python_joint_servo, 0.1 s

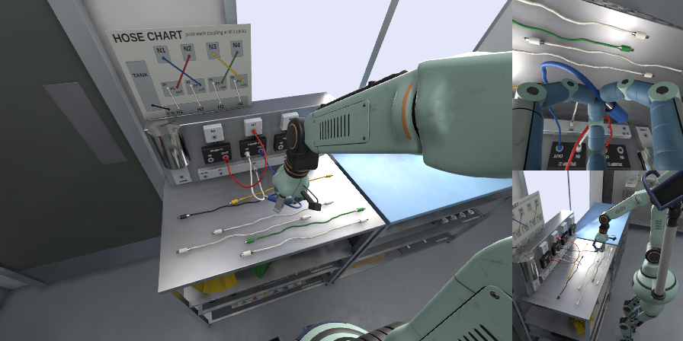R joints -1 -3 125 7 46 -79, 357 27 223, 10 9 -99, 26 96 12, 4, tips 0 -11 132, 11 5 132, -6 2 132. Torso joints 291. Base. Head -15 45. Camera 49 189 696, 68 -18 -71, -26 -97 0
arm.servo_j([-0.011, -0.058, 2.189, 0.127, 0.797, -1.381])
arm.gripper.move(0.004)
arm.move_thumb(0.000, -0.011, 0.132)
arm.move_index(0.011, 0.005, 0.132)
arm.move_middle(-0.006, 0.002, 0.132)
torso.move(0.291)
base.move(0.000, 0.000, 0.000)
head.move(-0.262, 0.784)

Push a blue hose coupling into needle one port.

arm.servo_j([-0.129, -0.002, 2.040, 0.067, 0.848, -1.003])
arm.gripper.move(0.000)
arm.move_thumb(0.000, -0.007, 0.129)
arm.move_index(0.002, 0.001, 0.127)
arm.move_middle(0.003, -0.002, 0.125)
head.move(-0.264, 0.784)
